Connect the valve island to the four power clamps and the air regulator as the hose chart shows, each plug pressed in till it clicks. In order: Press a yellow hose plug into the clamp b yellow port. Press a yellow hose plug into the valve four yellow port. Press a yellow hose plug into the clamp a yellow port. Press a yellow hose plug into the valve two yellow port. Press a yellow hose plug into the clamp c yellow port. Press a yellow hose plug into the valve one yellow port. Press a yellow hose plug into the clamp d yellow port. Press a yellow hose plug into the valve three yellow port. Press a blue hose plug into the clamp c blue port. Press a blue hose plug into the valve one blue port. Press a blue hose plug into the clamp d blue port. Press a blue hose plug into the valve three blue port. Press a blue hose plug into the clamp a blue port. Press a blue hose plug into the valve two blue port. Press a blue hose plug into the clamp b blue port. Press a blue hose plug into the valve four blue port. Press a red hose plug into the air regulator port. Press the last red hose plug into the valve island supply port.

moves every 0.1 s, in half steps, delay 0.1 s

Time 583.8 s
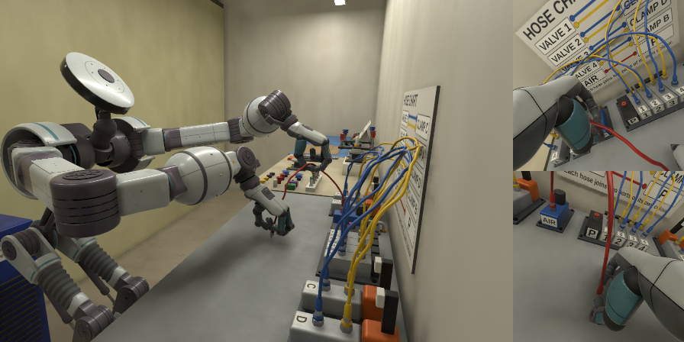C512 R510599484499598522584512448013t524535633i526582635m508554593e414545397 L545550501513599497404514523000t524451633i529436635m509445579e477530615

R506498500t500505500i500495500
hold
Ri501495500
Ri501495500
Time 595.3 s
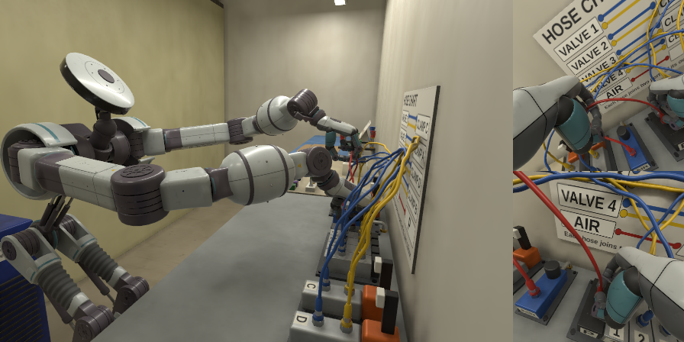C512 R571585475514592536595498469000t523543632i527570636m508556578e433548420 L574544514524597492408526531000t524451633i529436635m509445579e476532619

hold
R501492503t503513495i503487493m500499502 Lt500498500i500502500m500500501
R499484502t502506498i501496496m500499506 L499502502499500502500t499510506i498489506m500501506
R499474502t501497500i499505498m500498510 L497502501501500504500t497523511i496476510m499499509
R500462500t501494501i497509499m500500507 L496500501502500507500t497528510i495473509m499501512
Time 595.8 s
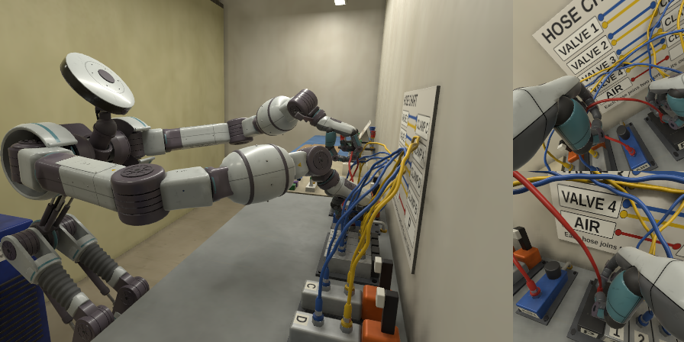C512 R572583476514592536595498469000t523543633i528571635m508555584e433547420 L574544514523597492408524531003t523459638i527426641m509445584e476532619

R499456496t501494501i498509500m500501509e500472500 L493498502502500507500t496523508i493469507m500500511
R498458493t500496501i499506501m500500506 L495500503502498507500t498514504i496483503m500501509
R497452491i500501500m500501507 L495504503503498509500i498492501
R497448491m500500506 L495504503504500512500t500503501i500501500
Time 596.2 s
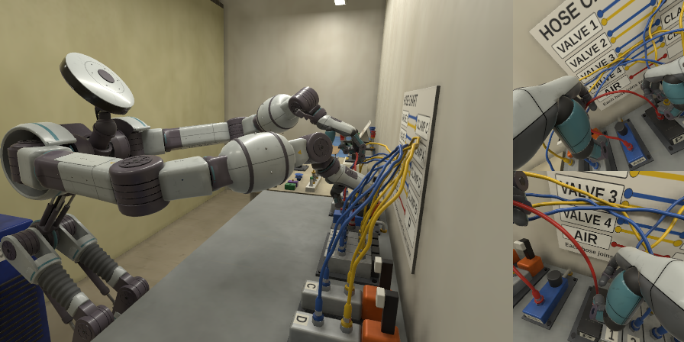C512 R571573475514592537595498469009t524537634i526580635m508555593e433541420 L573544515517598494407518531041t520483646i521398648m508446596e477531617

R497448491 L493502502504500512500
R494452494m500500503 L493496502503500509500t500501500m500500499
R478466501m500500501 L496484501502500507500t502501499e498482493
R459480509m500499499 L497468501t502501500m500500498
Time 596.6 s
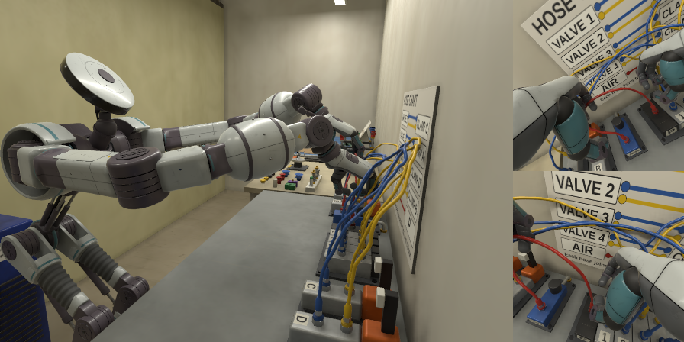C512 R568562474514592536595498469009t524537634i526579635m509555597e432537418 L571542515510599496405510531041t521484646i522400648m508446596e477528614

R435482516m500499498e466488451 L496448501m500500498
R415482520m500499497e460486442 L493436502m500500498
R404480516499498502500e455488440 L485426506
R399478506497498503500m500500498e450486441 L470428509m500500499
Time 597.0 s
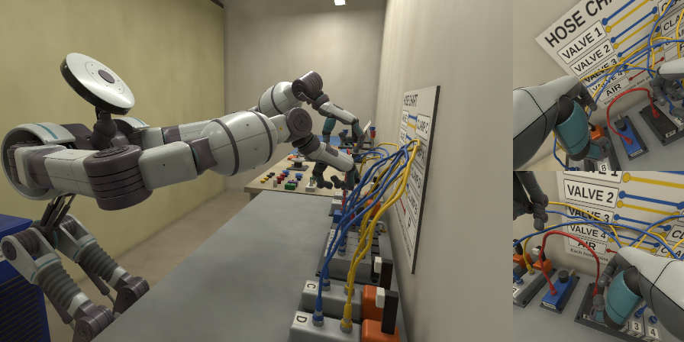C512 R552559477515592536595497468009t524537634i526579635m509554595e423534406 L570530516509599496405510531042t522485647i522400648m508446594e477522612

R400482483492496504500e448484442 L446454518
R405480462488494504500 L428482524
R411478451486494504500 L423504529500504500500e480508565
R412480449485492506500 L423520529500510500500e476514572
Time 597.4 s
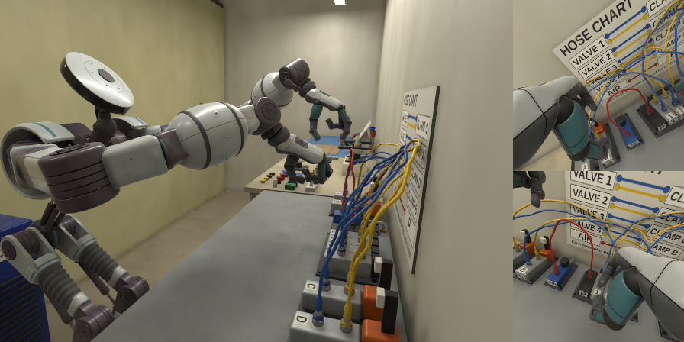C512 R531554470513595529596496471009t524537634i526579635m509554594e410531393 L555524520511599496406511532042t522485647i522400648m508446593e473520623

R412480447487492506500e435484449 L423530527499514497500
R411478445487494506500e434482452 L423536527498514499500
R411476445486494504500e432480456 L425534530497514501500
R410478447486492504500e430484457 L425534534499512502500
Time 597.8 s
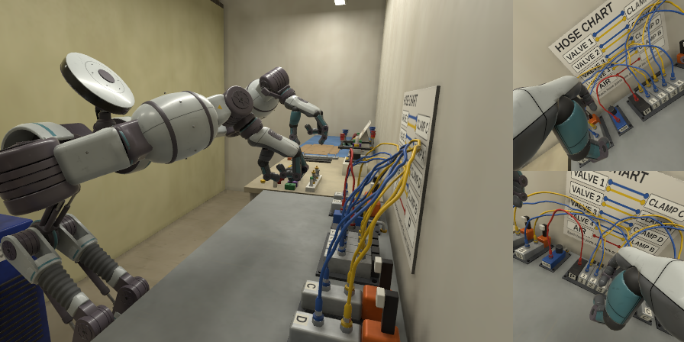C512 R509549457510598518597494477009t524537634i526579635m509554594e395528382 L537531527513599494410514542042t522485647i522400648m508446593e467525639

R412478447486492504500e429482459 L428530539503508505500
R413478445485494506500 L431526542504506508500
R411476445485494506500 L430522544503504509500
R412478447485494506500 L430522544503502509500
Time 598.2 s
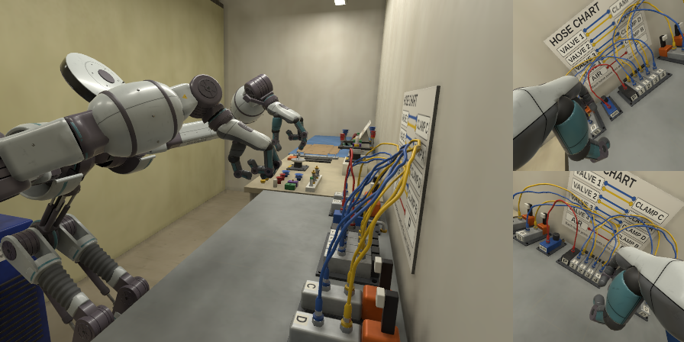C512 R492545446508599510598494481009t524537634i526579635m509554594e378526373 L523536535510599495412511545042t522485647i522400648m508446593e460529651

R418480449486494504500 L438518540502502507500
R425482454488494504500e432492477 L448518535502502507500
R441486463491496503500e444492483 L460516525502502507500
R460488474494498504500e461492489 L473510518503502505500
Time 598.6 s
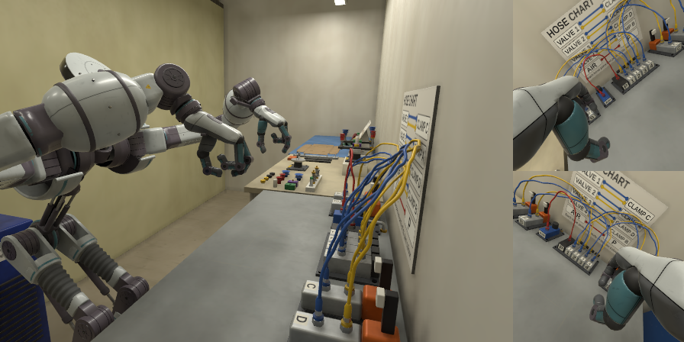C512 R476541437507600501599493485009t524537634i526579635m509554594e364525368 L511540542506600496412507547042t522485647i522400648m508446593e454531659

R479496487497498503500e482496496 L489506509
Re494500498 L497502503
hold
R503500499
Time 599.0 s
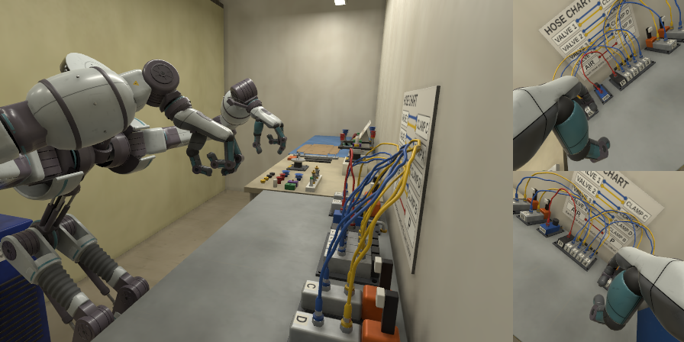C512 R473541435506600500599494486009t524537634i526579635m509554594e361525367 L509541544505600497412506547042t522485647i522400648m508446593e453531660

hold
hold
hold
R500500500
